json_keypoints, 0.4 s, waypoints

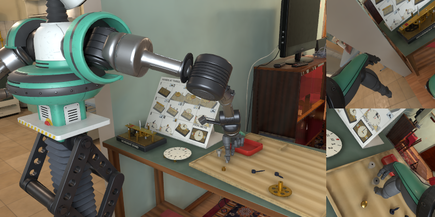R 469 -341 863, 1 0 -100, 93 38 1, 32, tips 16 23 125, 24 72 126, 6 68 124, -10 42 58, -22 41 53. L 229 381 941, 0 1 -100, -100 0 0, 96, tips 15 12 123, 21 -106 124, 4 -106 125, -13 -107 122, -28 -104 102. Base. Camera -470 -890 1390, 69 66 -29, 68 -73 -5
{"right": {"points": [467.9, -340.5, 983.4, 444.7, -350.3, 863.3, 492.7, -330.8, 863.6], "thumb": [15.9, 23.3, 124.6], "index": [24.0, 71.9, 125.5], "middle": [6.0, 68.3, 124.4], "ring": [-10.2, 42.2, 58.2], "little": [-21.8, 40.9, 52.6]}, "left": {"points": [229.0, 380.7, 1061.5, 170.9, 381.3, 941.5, 286.9, 381.5, 941.4], "thumb": [15.0, 12.0, 123.1], "index": [21.1, -105.7, 124.2], "middle": [4.0, -106.2, 125.3], "ring": [-12.6, -106.9, 121.5], "little": [-28.2, -104.4, 102.2]}, "base": [0.0, 0.0, 0.000]}

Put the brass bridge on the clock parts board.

{"right": {"points": [467.9, -340.4, 998.3, 442.7, -350.9, 878.2, 494.5, -330.0, 878.5], "thumb": [15.5, 21.0, 124.6], "index": [23.8, 73.4, 125.3], "middle": [6.0, 71.5, 124.8], "ring": [-10.1, 39.5, 64.3], "little": [-21.4, 39.2, 58.5]}, "left": {"points": [228.9, 380.8, 1061.5, 170.8, 381.4, 941.5, 286.8, 381.6, 941.4]}}
